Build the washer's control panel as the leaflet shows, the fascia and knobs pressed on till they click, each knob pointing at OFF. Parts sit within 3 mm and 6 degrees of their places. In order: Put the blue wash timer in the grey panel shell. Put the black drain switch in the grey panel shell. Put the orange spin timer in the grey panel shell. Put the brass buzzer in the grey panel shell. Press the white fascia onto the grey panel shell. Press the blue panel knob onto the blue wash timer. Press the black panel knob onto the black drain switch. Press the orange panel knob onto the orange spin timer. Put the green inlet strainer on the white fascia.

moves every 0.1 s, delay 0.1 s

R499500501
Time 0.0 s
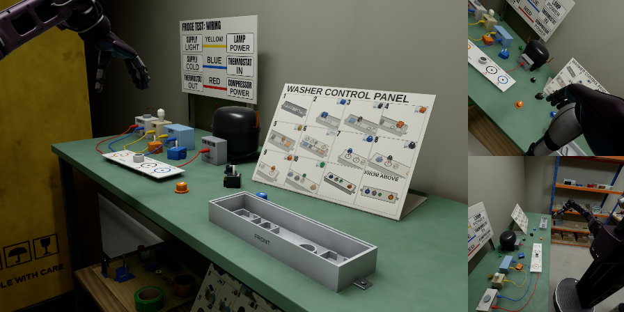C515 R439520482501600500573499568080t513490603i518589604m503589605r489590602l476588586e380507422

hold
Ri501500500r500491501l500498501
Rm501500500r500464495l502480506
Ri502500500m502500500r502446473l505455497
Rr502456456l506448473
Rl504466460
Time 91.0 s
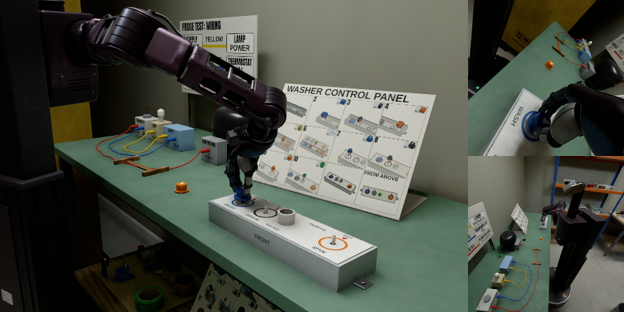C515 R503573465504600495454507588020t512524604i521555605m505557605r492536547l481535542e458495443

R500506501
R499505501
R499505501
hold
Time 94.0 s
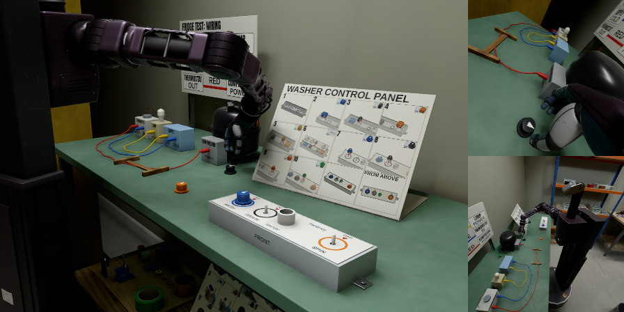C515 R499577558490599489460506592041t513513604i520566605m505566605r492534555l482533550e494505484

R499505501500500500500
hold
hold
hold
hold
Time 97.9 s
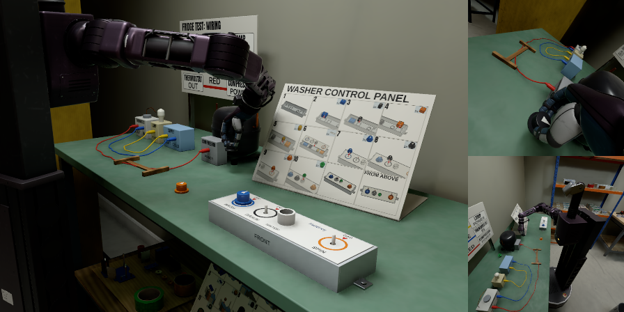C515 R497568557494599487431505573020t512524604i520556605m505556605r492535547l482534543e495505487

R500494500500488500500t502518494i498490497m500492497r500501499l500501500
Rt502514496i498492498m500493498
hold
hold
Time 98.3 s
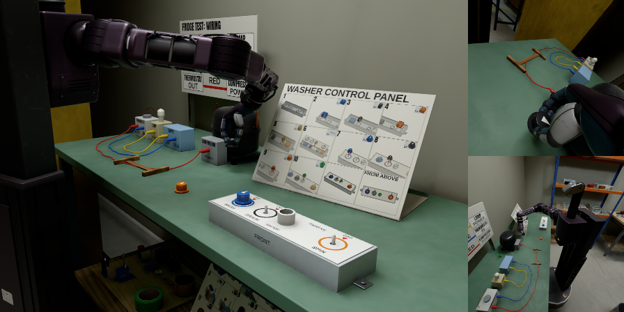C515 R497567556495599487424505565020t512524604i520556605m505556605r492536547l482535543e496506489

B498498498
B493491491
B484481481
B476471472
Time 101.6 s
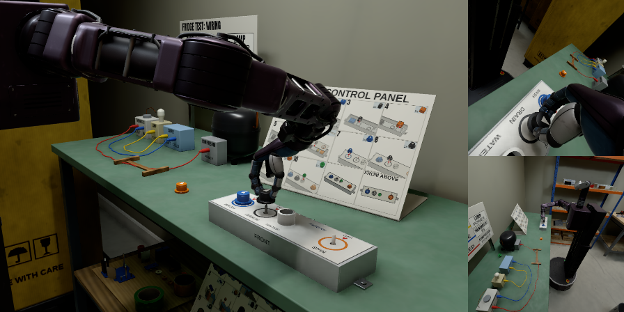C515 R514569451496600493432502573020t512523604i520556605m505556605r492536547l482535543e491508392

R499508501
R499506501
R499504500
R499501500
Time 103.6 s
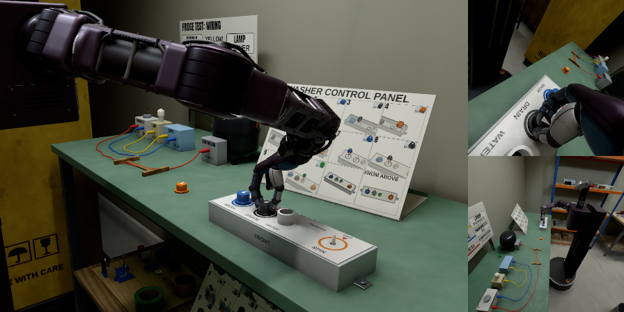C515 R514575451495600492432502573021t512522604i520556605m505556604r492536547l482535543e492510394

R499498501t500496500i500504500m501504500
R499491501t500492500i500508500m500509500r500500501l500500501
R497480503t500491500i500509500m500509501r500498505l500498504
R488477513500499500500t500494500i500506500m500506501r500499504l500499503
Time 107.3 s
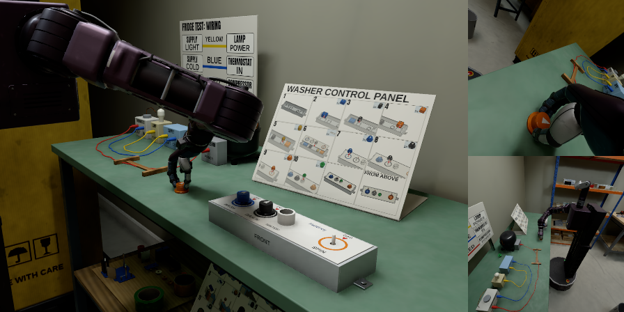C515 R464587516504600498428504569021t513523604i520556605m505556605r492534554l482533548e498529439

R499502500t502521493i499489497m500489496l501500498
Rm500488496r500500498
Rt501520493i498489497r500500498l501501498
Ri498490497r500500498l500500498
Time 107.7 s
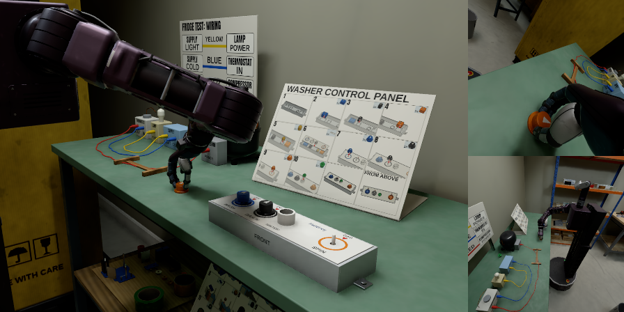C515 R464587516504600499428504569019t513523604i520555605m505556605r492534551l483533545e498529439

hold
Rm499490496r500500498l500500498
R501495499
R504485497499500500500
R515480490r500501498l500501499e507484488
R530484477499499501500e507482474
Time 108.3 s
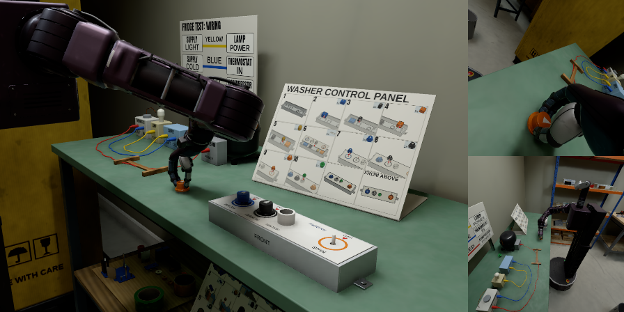C515 R465584515504600498428504569019t513524604i520555605m504556605r492534549l482533544e500526436

R543488466500498501500
R549489460500498501500
R551487458499499501500r499501499l500501500
R550485459499500501500
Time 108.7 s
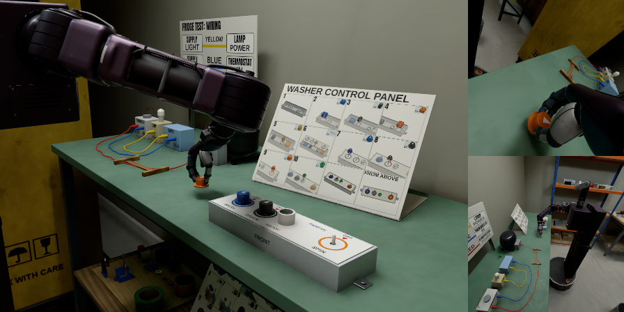C515 R480579502503600498426503567019t513524604i520555605m504556605r492534548l482534543e501521424

R550483459499500501500
R550482459499500501500
R549482458499500501500t500521492r500501500e496485478
R547483456499501501500e497484482
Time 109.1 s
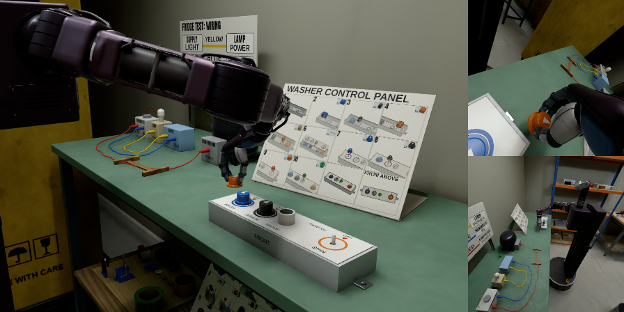C515 R504572483501600498426502567019t513524604i520555605m504556605r491535547l482535543e499514408

R545485453499502500500e496483482
R543488450499504500500e497482485
R541492446499506500500e495483485
R536496444499508499500e495488485
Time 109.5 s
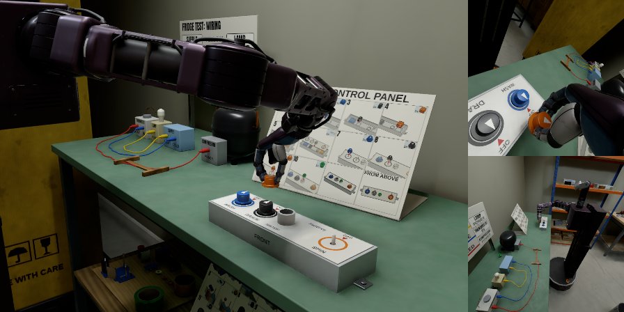C515 R520566466500600497428502570019t511524604i520555605m504557605r491536547l482535543e497508403

R530501441499510498500e492492482
R525505440500513498500e492495482
R521506439500514498500e491494483
R518504439499514498500e492492486
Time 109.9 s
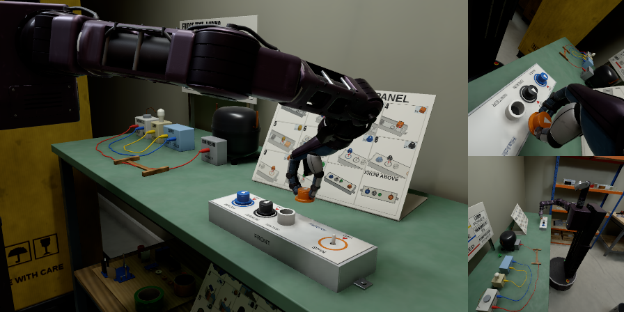C515 R534566442500600498439502579019t511524603i520555605m504557605r491536547l482535543e494504396

R514502447499512498500e494494490
R509502461499510498500e498497494
R505503477499506499500
hold
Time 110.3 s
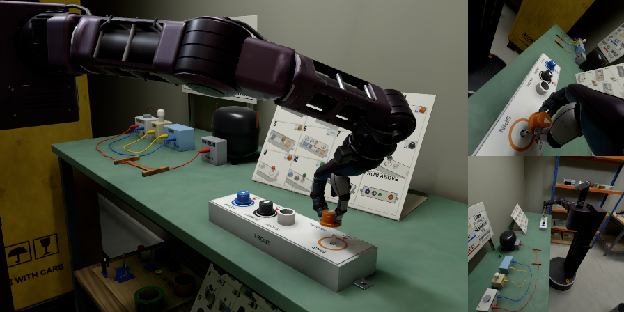C515 R541568419502600497455504589019t511524603i520555605m504557605r491536547l482535543e491502391

hold
R499499501
hold
R499500501500501500500
R498503500503502500500t502519493i498489497m501488496
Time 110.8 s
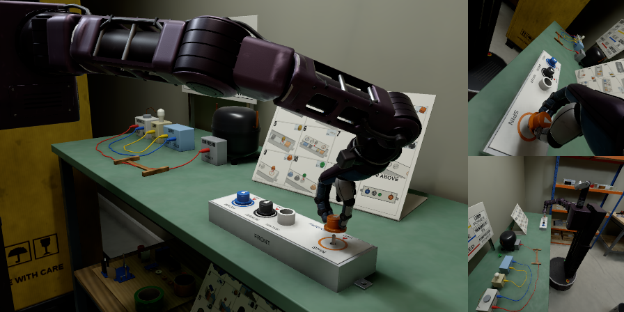C515 R541569417502600497455504589019t511524603i520555605m504557605r491536547l482535543e492502392

R497506500506502501500e503503503
R497507499506501501500e503502505
R499506500t501513496i499493498m500492497
R499504501
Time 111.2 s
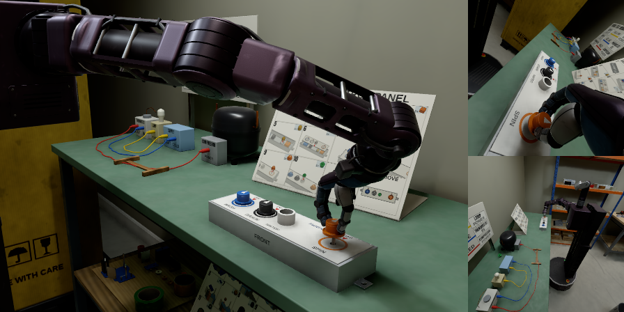C515 R541571417501600504457497590019t511524604i520555605m506556605r491536547l482535543e492503393

hold
Rt502514496
hold
hold
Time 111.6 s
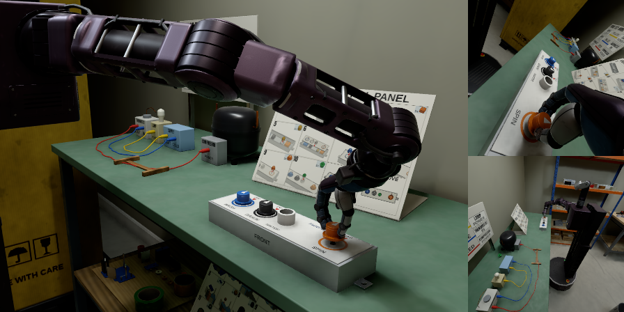C515 R541572417501600504457497590020t511523604i520555605m506556605r491536547l482535543e492503393

hold
hold
R498498501
hold
hold
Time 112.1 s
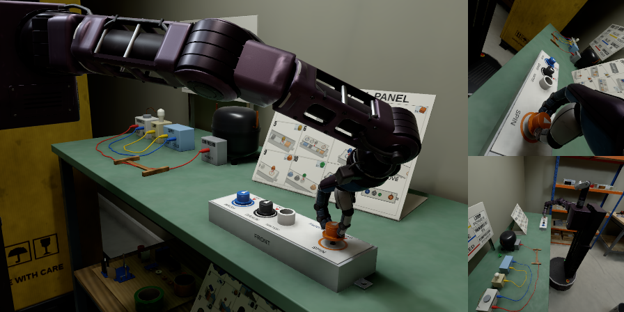C515 R541572417501600504457497590020t511523604i520555605m506556605r491536547l482535543e492503393

hold
R499504500500502501500
R499508500500503502500
R499509501
R498507501t503514496
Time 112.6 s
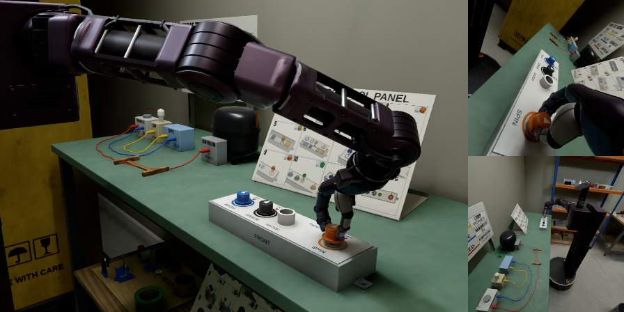C515 R541574417500600504460496591020t511523604i520555605m506556605r491536547l482535543e493505394

R498505501
R498505501
Rt503517496i499493498m499492498
Rt503519494i499492497m499491497
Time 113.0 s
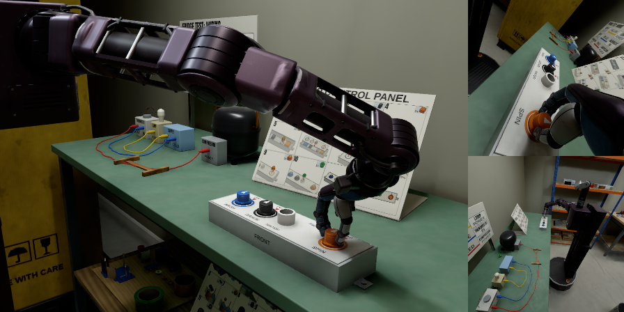C515 R541575417500600504460496592019t512523604i520554604m506556604r491536547l482535543e493505395

Rt504522493i498491497m499490497
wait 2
R499501500t502511497i500496499m500495498
R499500500t501500500i501500500m501500500
R499499500t500498500i501502500m500502500
R499496501t500496500i500504500m500504500
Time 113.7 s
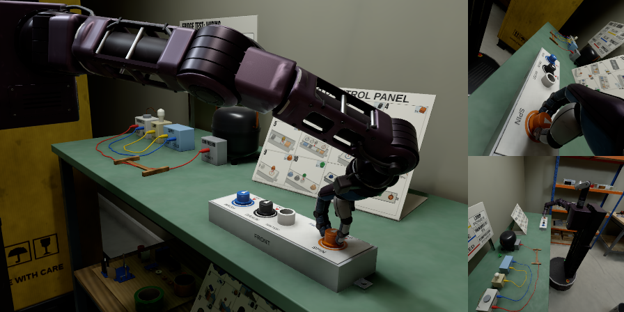C515 R541575417500600504460496591021t512522604i520555604m505557605r491536547l482535543e493505394

R499485501t500492500i500509500m500508500r500500501l500500501
R498474504t501491500i499510500m500508500r500499504l500500503
R494468513499502500500t501494500i500507500m500505500r500499503l500499503
R489470525498504500500i500503501r500498505l501498505
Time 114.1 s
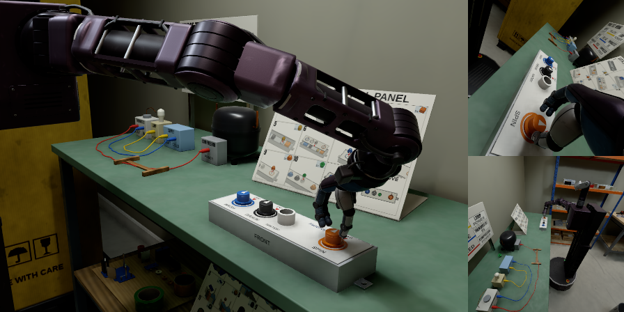C515 R541569418500600504460497592038t512514604i520564604m505565605r491535549l482535545e491501390

R484475538498506500500t500500501r500500503l501498503
R481480548498507501500r500501503
R481486551498507501500r500500502l500500501
R483490549498507501500l500500502
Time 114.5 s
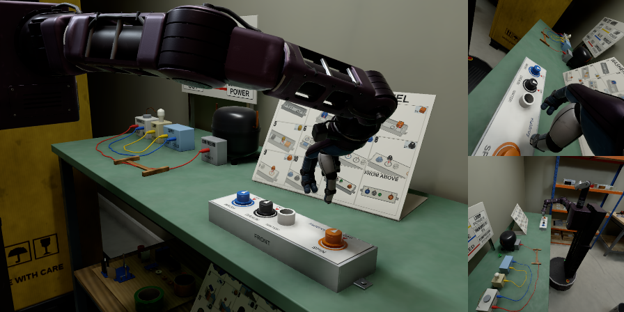C515 R535559434500600500468500595040t512513605i520566605m505565605r492535553l482533548e487499385

R486493538499505500500
R490495526500503500500r500499501
R494498513500502501500
R497500505
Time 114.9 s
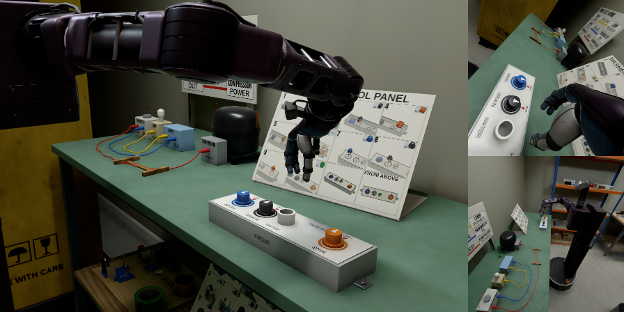C515 R530557448499600498474502597040t512513605i520566605m505565605r492534555l482533550e488498387

hold
hold
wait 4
R500500500
hold
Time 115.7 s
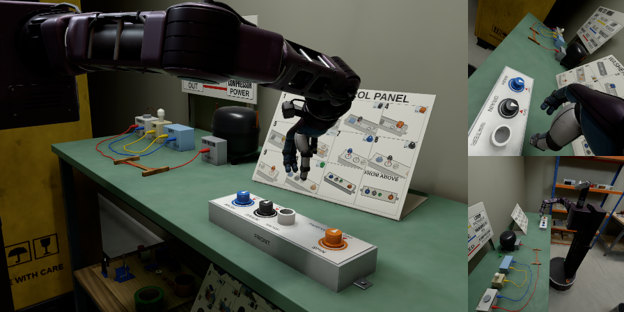C515 R530557448498600498475501597040t512513605i520566605m505565605r492533555l482533550e488498387

hold
hold
B501503502
B504511508
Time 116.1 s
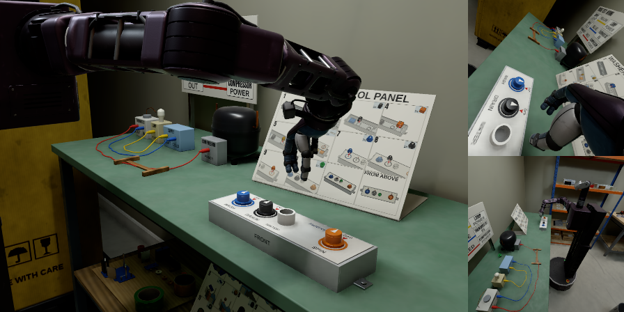C515 R530557448498600498475501597040t512513605i520566605m505565605r492533555l482533550e488498387

B507523517
B510535526
B513545533
B515553539
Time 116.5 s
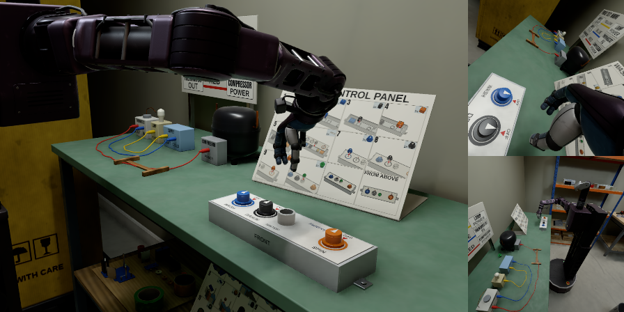C515 R524557472499600498468501595040t512513605i520566605m505565605r492533555l482533550e487498408

B516558543
R499500500 B517561545
B517560544
B516558542
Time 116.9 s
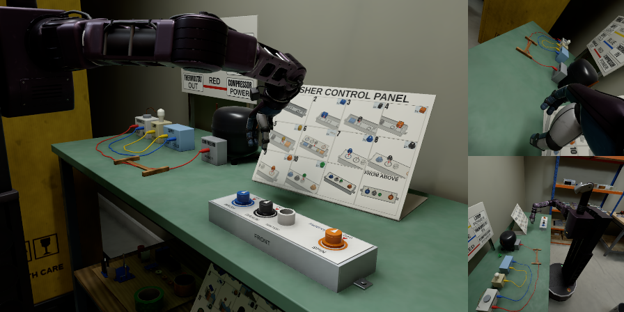C515 R510557515499600498455502589040t512513605i520566605m505565605r492533555l482533550e482498446

B515553539
B513545533
B510536527
B507524518
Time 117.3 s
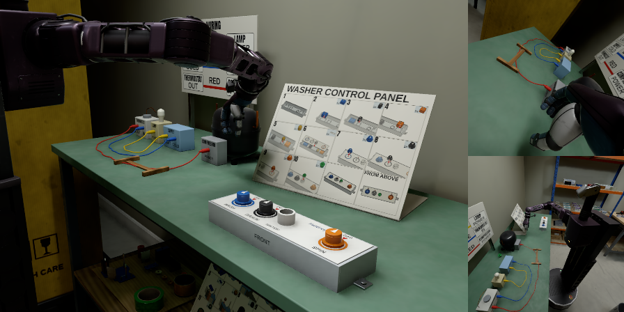C515 R495557547499600497446502584040t512513605i520566605m505565605r492533555l482533550e474498475

B504511509
hold
hold
hold
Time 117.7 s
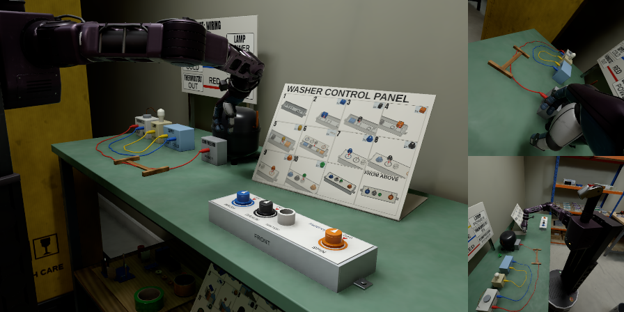C515 R493557550499600498445501584040t512513605i520566605m505565605r492533555l482533550e473498479

hold
hold
hold
hold
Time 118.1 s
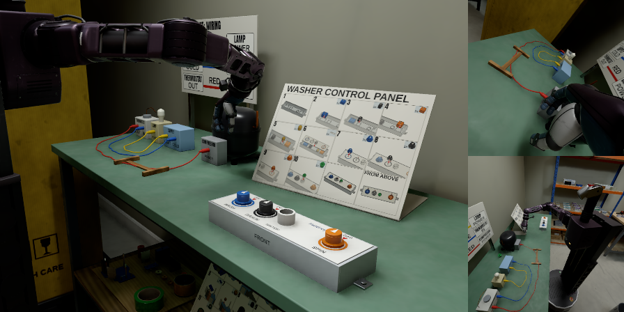C515 R493557551499600498445501584040t512513605i520566605m505565605r492533555l482533550e473498479

hold
hold
R497491513500503498500
R496483527499506496500
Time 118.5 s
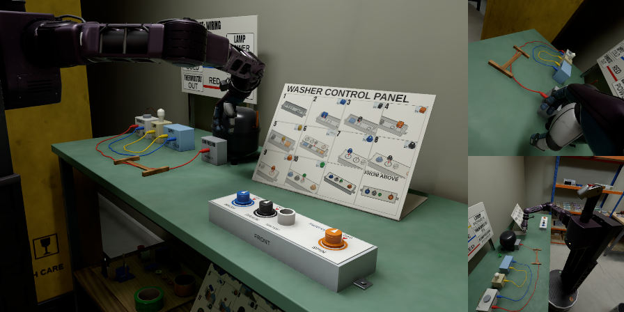C515 R493556552500600498446502584040t512513605i520566605m505565605r492533555l482533550e473498479

R493479546499510493500
R491479559498513490500
R489477565498515489500
R489474565498516490500e505478548
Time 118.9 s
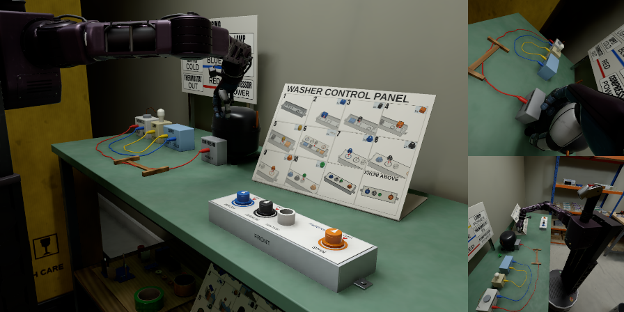C515 R491547573511599494462510592040t512513605i520566605m505565605r492533555l482533550e476493492

R489472564499516491500e501474552
R490473564499518491500
R491478567500522491500
R491485568500525491500
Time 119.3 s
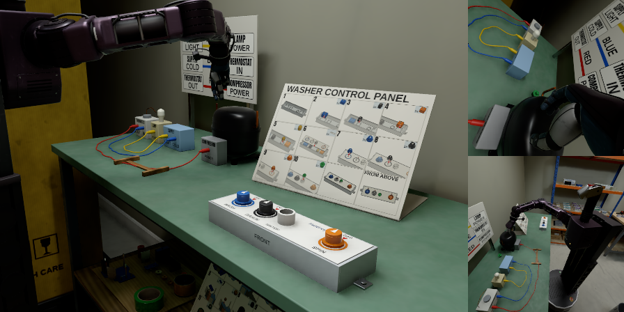C515 R488537600520597487488515598040t512513605i520566605m505565605r492533555l482533550e475483516

R491496566502529491500
R490507561504531491500e473493565
R487519558506531491500e467502565
R485528554506529492500
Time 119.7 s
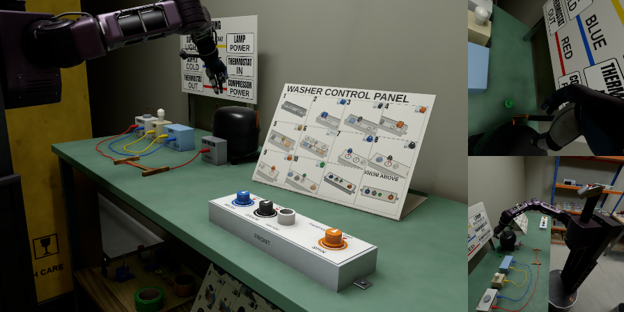C515 R485539625524595481531511595040t512513605i520566605m505565605r492533555l482533550e464480544

R486539543504524493500
R489549531503518494500
R497557514502511496500
R504560502502506497500
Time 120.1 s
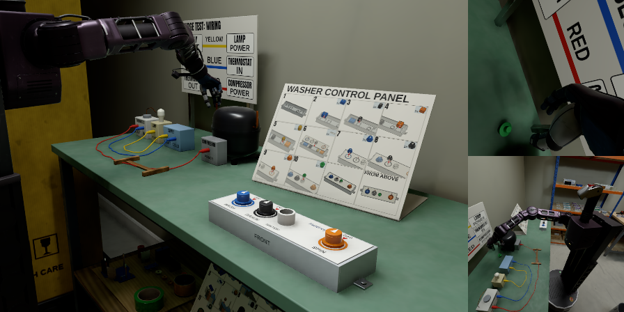C515 R482557638526594478555504583040t512513605i520566605m505565605r492533555l482533550e452494562

R508551495501503498500
R508537493
R504518495
R501506498
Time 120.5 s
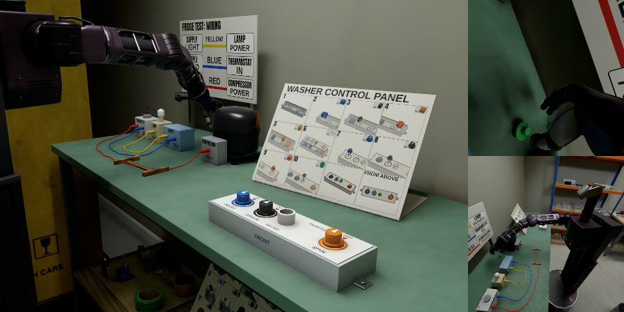C515 R485573636526594478557503582040t512513605i520566605m505565605r492533555l482533550e450505563

hold
hold
hold
R498504496t500506500i500495500m500496501
R498510493
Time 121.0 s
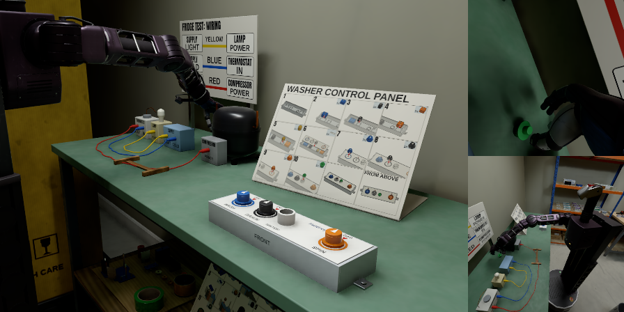C515 R485574636526594479557503582039t512513605i520566605m505565605r492533555l482533550e451505563

R500513493501501500500i500494500m500495500
R503514495t501505499
R503514497t501513497i499493499m500493498r500501498l500500498
R502512497t500500499i500499500m500499500r500501500l501500500
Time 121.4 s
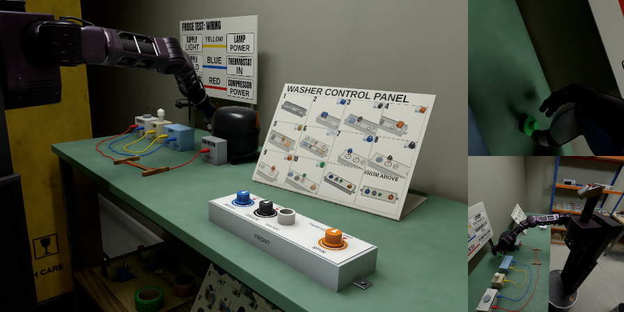C515 R486578634526594479558502582028t512519605i520559606m505560605r492533555l482533550e451508562

R500506498t500497500i500501500r500500501l501500500
Rl500500501
Rt500497501
hold
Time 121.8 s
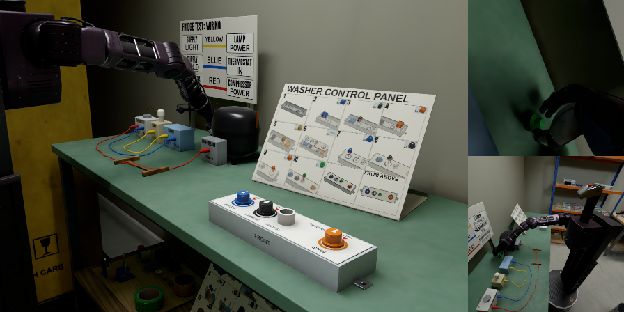C515 R486582633526594479558502582026t513521604i520559605m505559605r492534556l483533550e451510562

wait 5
Rt500506500i500495500m500495500
R499500499
Ri500495500m500495500
R499501499t500504500i500494500m500495500
Rt500504500i500495500m500495500
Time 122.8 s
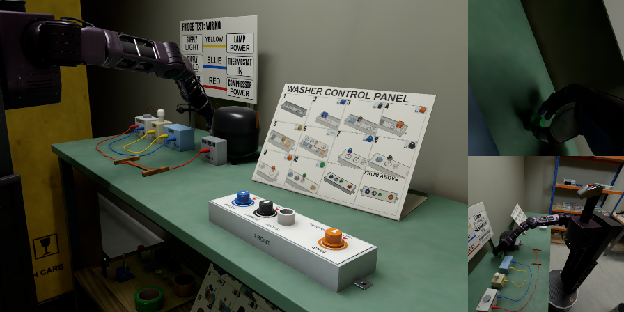C515 R486582633526594479558502582016t513525605i520554605m505554605r492534556l482533550e451510562

Rt500504500i500494500m500495500
R499500500t500505500i500494500m500495500
R499501499t500500499i500494500m500499500
R499501499i500494500
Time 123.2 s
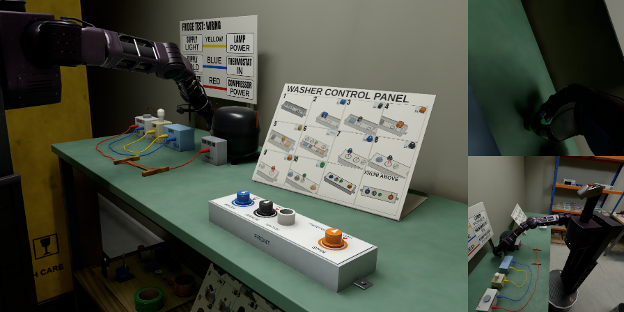C515 R487582633526594479558502582008t513528605i520547606m505550606r492534556l482533550e451511562

Rt500507498i499497499m500496498r500500499
R500501499t501515496i498497498m500493497r500500498l500500498
Rt502520493i498495496m500491496r500500497l501500498
Rt503518494i499497497m500493497
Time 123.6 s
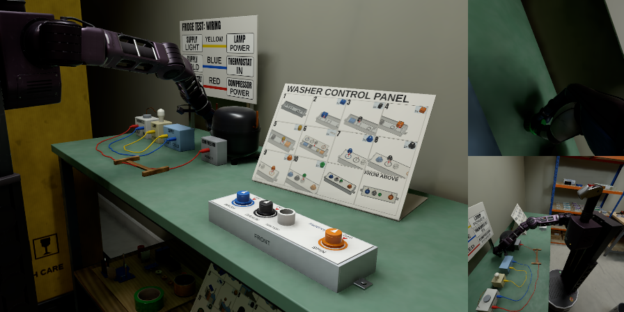C515 R487583633526594479558502582005t512528604i519544606m505549605r492534555l482533549e451511562

Rt503518493i499495496m499492496r500500498l501500498
Rt502515495i499496497r500500498
R498491500t502516495i499494498m499490496r500500498l500500498
R498474500i499495498r500500498l500500498
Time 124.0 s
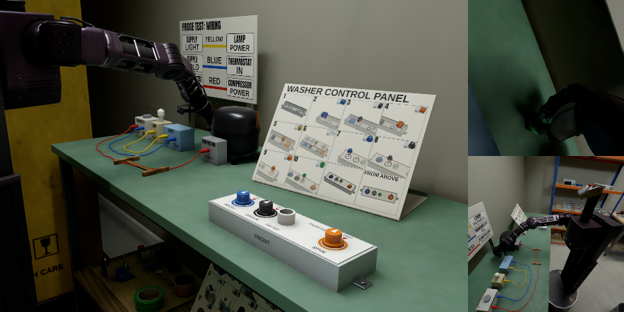C515 R487583633526594479558502582004t513530604i520544604m505550605r492534552l483533547e451511562

R499454500t501513496i499496499m500491496r500500498
R499441498t500510497i499497499m500492496r500500498l500500498
R500433497t500511496m500491496r500500498e511456490
R501432496t500513495i499496498m500490495r500501498l500501498
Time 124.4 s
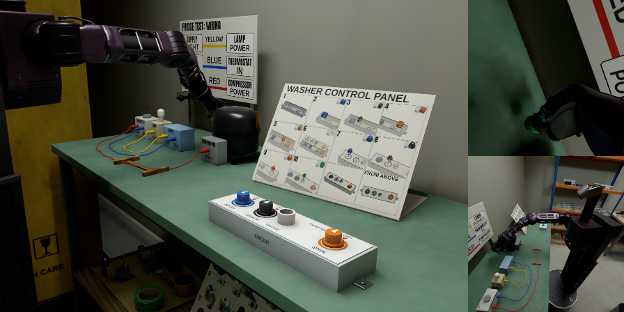C515 R487564633526594479558502582004t514531605i520544605m505550606r492533550l482533545e457495557

R502431494t500515494i499495498m500489495
R503432492
R505432488r500501499l500501499e504464485
R506434485499501500500e502466483
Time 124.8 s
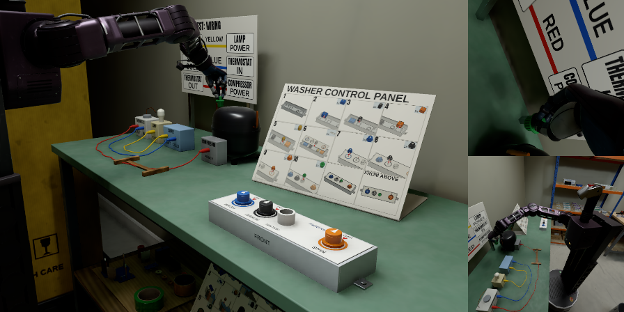C515 R488536630526594479558502582003t514531604i520544604m506550606r492534548l482534543e459480551

R509436480499502500500e503469480
R512440474500502500500e505472476
R516451465500502500500i498497499m498489494r499501499
R520464455500503500500
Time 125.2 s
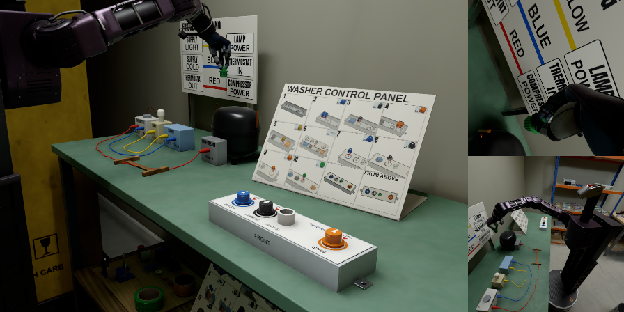C515 R493511621526594479559502580003t514531604i520544604m506550606r492535547l482535543e462468540

R523482448500504500500
R525499443500505499500
R525514441500506499500e519507447
R524524443500506500500e516512448
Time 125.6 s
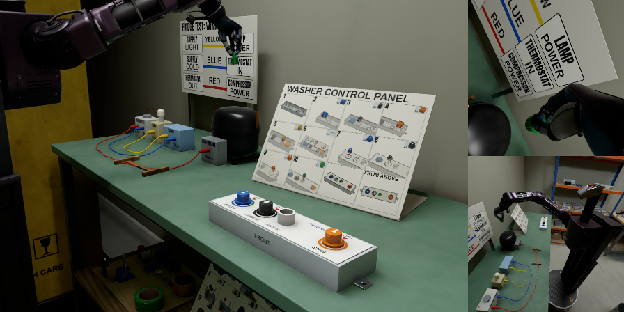C515 R503506599526594478564501577003t514531604i519545605m504550605r491536547l482535543e469468519

R522530445499505500500t499514494
R521532446499505500500t498512496i500497499
R520533445500506500500t497509497i500498499m501491496r500501500
R518533445500506500500
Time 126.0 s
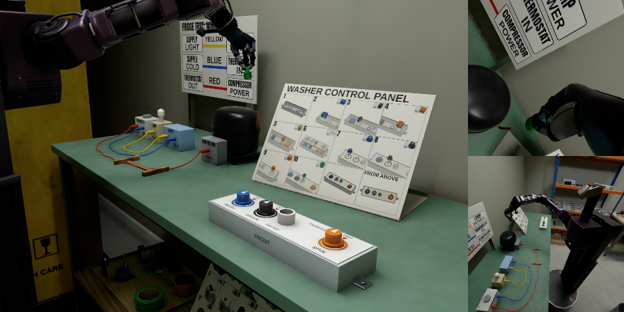C515 R512516579524594476569501573003t514531604i519544605m504550605r491536547l482535543e473474504

R516532444500506500500i500499499
R514530444499507500500t498511496m499491496
R513529443499508500500i500501500
R511528441499508500500
